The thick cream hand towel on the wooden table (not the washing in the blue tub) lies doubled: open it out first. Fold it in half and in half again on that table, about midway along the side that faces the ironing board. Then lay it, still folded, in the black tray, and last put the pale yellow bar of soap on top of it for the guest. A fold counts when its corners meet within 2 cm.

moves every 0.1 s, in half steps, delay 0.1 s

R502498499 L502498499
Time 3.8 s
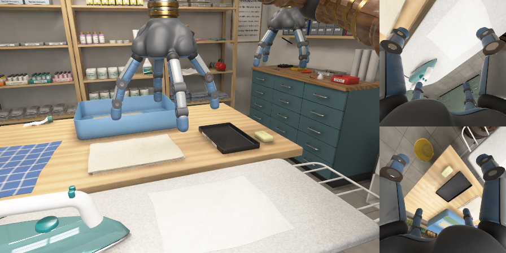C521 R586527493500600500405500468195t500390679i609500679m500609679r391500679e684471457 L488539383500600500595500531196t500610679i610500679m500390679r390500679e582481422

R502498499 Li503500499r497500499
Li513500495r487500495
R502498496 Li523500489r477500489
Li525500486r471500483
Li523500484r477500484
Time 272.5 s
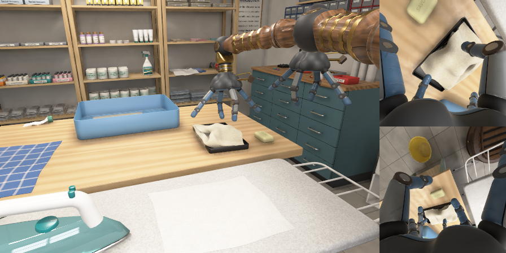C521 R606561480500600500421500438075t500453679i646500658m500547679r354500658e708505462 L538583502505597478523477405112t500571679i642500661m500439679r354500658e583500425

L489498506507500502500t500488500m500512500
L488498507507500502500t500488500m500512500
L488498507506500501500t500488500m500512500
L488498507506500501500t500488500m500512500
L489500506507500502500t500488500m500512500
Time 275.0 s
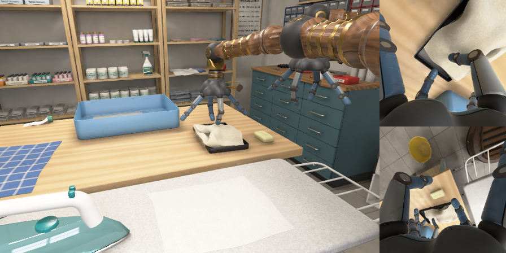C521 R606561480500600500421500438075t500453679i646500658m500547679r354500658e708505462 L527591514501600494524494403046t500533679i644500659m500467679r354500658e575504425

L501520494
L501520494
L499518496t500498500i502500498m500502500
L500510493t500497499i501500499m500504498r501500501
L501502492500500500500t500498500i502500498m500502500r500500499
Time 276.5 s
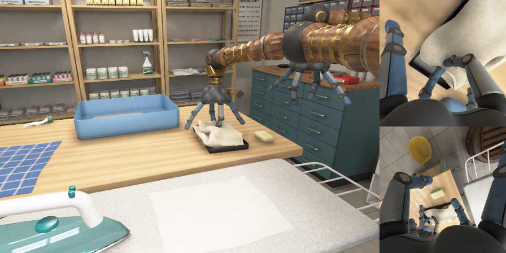C521 R606561480500600500421500438075t500453679i646500658m500547679r354500658e708505462 L528597511502600492524492403002t500515673i626500673m500493668r370500669e576508425

L500500490497500500500t500485494m500514494r508500504
Lt500485493m500515493r508500504
L500498493t500488495m500511496r508500504
Lt500487494m500512495r505500503
Lt500482489m500520488
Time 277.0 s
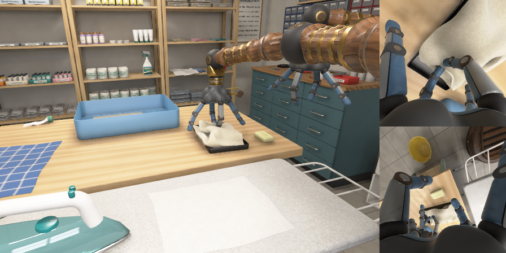C521 R606561480500600500421500438075t500453679i646500658m500547679r354500658e708505462 L528597510502599490524490403002t500514677i626500673m500492673r382500675e575508425

Lt500481488m500522486
Lm500522485
Lr501500500
Lm500522484
Lt500481487
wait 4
L500498493
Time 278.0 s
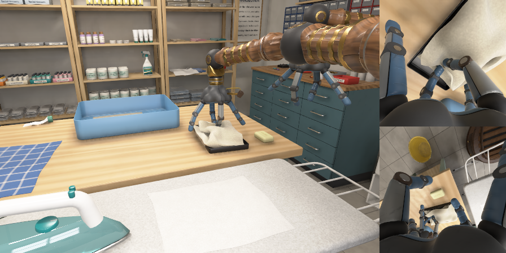C521 R606561480500600500421500438075t500453679i646500658m500547679r354500658e708505462 L528597510502599490524490403002t500514677i626500673m500493674r385500677e575508425

hold
L501498494
hold
hold
L499486496
L499472498
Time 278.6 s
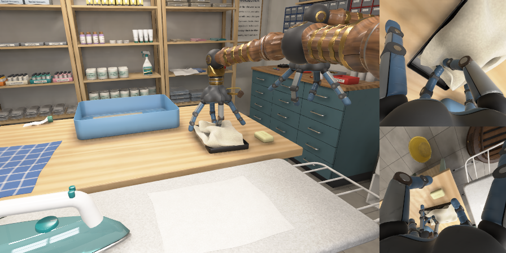C521 R606561480500600500421500438075t500453679i646500658m500547679r354500658e708505462 L528597510502600490524490403002t500514677i626500673m500493674r385500677e576508425

L499466498
L497468500
L500470500
L499472498t500481488
L500482497
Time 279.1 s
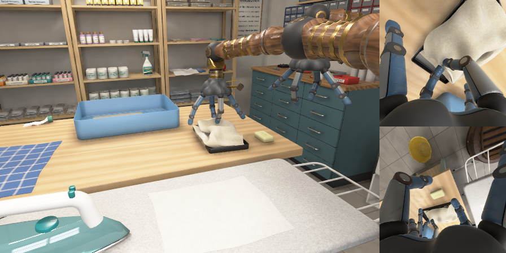C521 R606561480500600500421500438075t500453679i646500658m500547679r354500658e708505462 L528589511502600490524490403001t500513677i626500673m500493674r385500677e575505425

L499492496
hold
hold
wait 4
L498484501
L496472508
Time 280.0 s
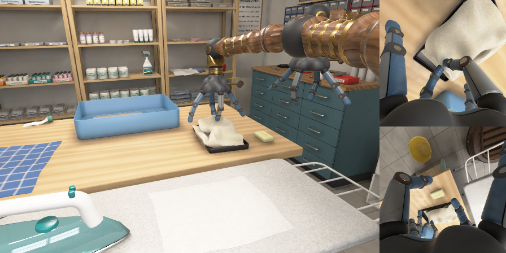C521 R606561480500600500421500438075t500453679i646500658m500547679r354500658e708505462 L528587511502599490524490403001t500513677i626500673m500493674r385500677e575504425

L494470512501500502500
L495476514502500506500
L498482517506500511500
L496488518508500514500
L496490521509502516500
